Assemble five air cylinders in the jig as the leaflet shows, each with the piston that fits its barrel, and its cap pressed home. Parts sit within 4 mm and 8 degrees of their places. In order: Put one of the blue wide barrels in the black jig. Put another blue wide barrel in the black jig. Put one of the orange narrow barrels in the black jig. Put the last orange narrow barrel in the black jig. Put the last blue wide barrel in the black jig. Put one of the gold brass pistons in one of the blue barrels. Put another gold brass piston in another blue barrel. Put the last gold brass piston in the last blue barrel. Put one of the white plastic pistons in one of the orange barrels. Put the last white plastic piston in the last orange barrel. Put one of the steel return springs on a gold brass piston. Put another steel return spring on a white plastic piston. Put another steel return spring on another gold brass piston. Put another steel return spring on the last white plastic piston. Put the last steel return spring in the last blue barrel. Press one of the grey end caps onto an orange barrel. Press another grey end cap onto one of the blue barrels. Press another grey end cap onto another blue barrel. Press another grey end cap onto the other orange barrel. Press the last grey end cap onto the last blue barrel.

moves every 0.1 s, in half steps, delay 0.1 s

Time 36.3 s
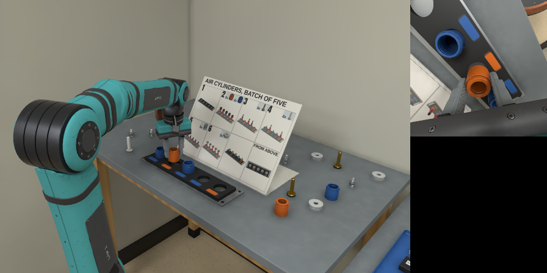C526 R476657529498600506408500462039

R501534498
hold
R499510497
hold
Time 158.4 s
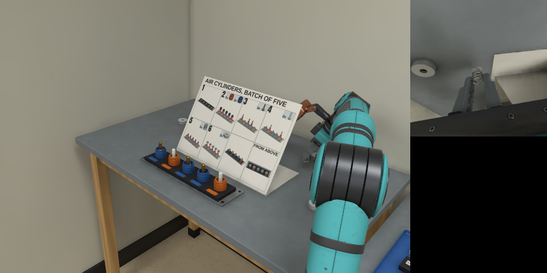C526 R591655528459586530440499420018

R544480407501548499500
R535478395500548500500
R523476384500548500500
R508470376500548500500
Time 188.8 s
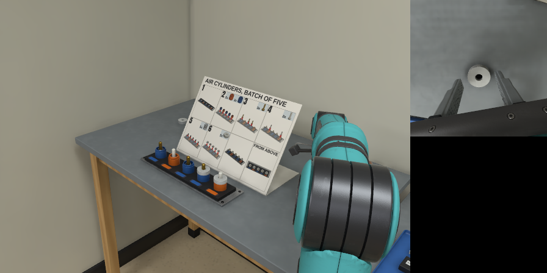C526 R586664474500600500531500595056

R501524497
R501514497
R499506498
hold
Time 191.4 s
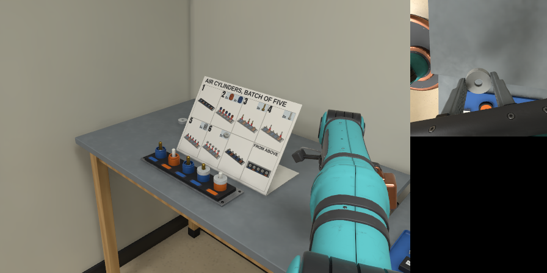C526 R576645431500600501538500592041

hold
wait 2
B499502500
B497507500
B493515500
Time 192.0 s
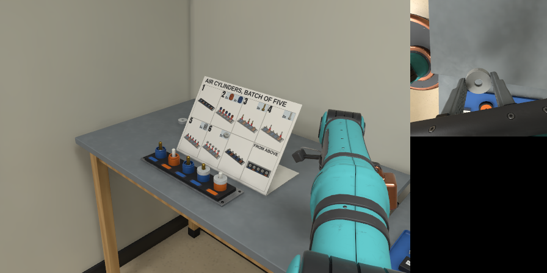C526 R576645431500600500538500593041

B489524500
B485533500
B482541500
B479548500
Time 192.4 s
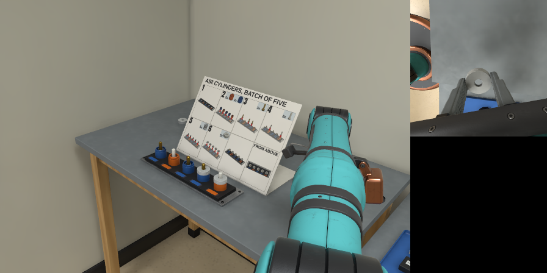C526 R569645437500600501538500593041

B477554500
B474559500
B472564500
B470567500
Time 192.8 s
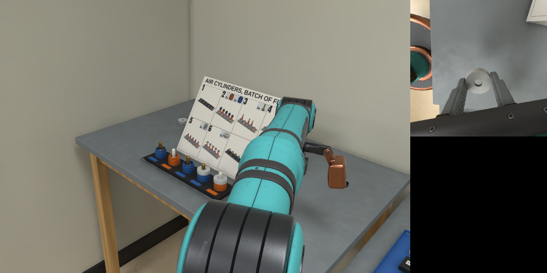C526 R553645453500600500538500593041

B469569500
B469570500
B469571500
B469570500
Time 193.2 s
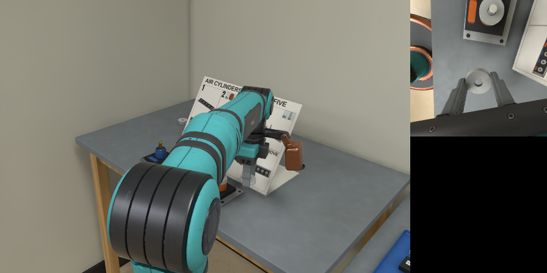C526 R531645473500600500538500593041

B470567501
B472563501
B474559500
B476554500
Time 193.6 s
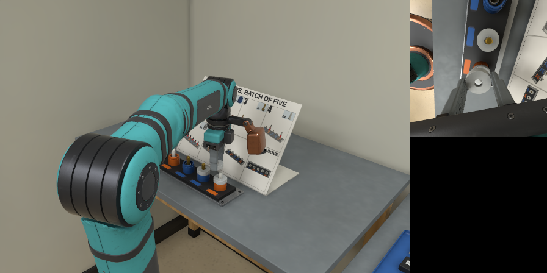C526 R510645494500600500538500593041

B479548500
B482541500
B485533500
B489525500
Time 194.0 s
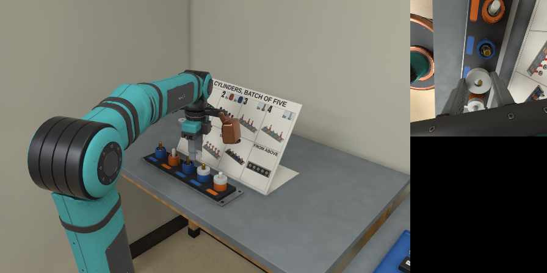C526 R494645508500600500538500593041

B493516500
B497508500
hold
hold
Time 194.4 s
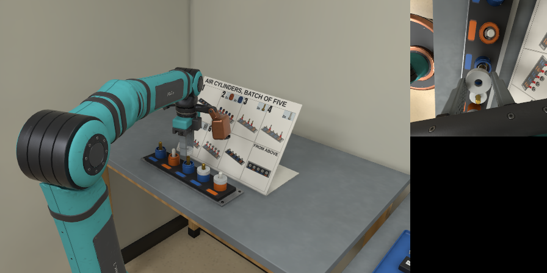C526 R488645514500600500538500593041

hold
hold
R503500507
R506506515
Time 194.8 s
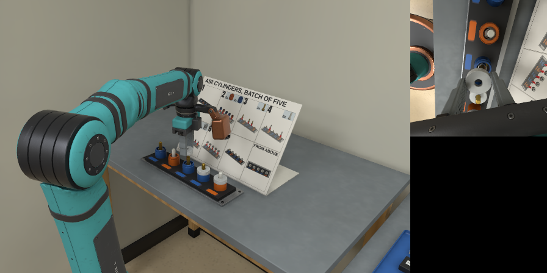C526 R488645514500600500538500593041

R506516515
R503526507
R499532498
R498534496
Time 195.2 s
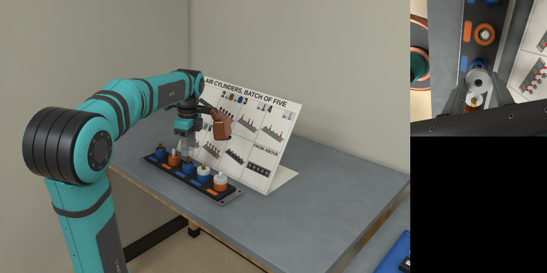C526 R489647516500600500538500593041

R498536496
R499536498
R499536498
R499534498
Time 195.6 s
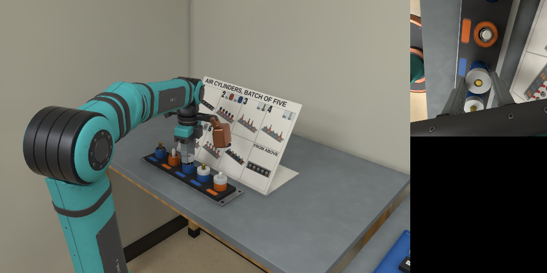C526 R489654516500600500538500593041

R499522498
R499508498
R499492498
R499482498
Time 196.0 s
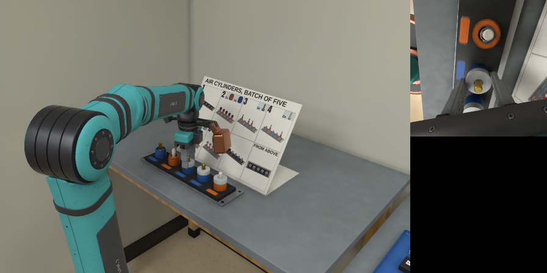C526 R489658516500600500538500593041

R499480498
hold
hold
hold
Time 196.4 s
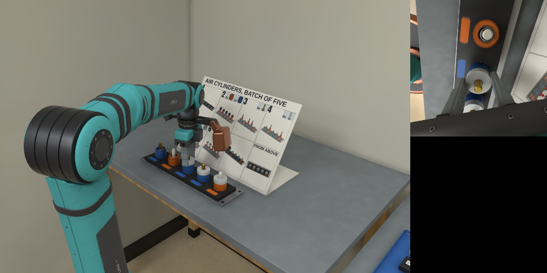C526 R489656516500600500538500593041

hold
R499504498
R499508498
R499508498
R499502498500500500515
hold
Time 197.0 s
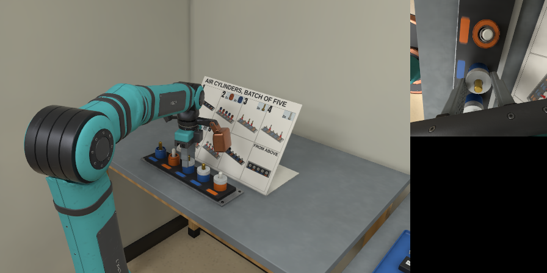C526 R490657516500600500538500593041

R499498498
hold
hold
hold
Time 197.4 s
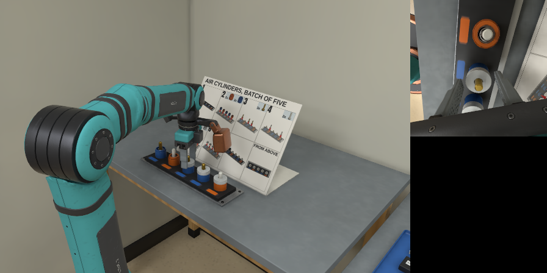C526 R490657516500600500538500593056

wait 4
R497498499
hold
hold
R499470498
R499444498
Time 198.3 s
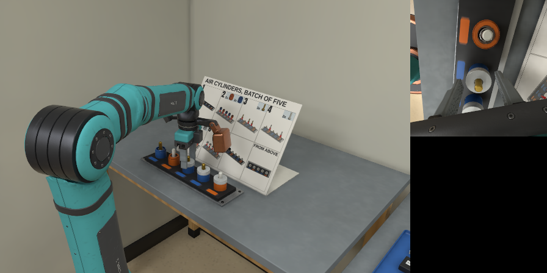C526 R489657516500600500538500593056

R499424498
R497428499
R498450501
hold
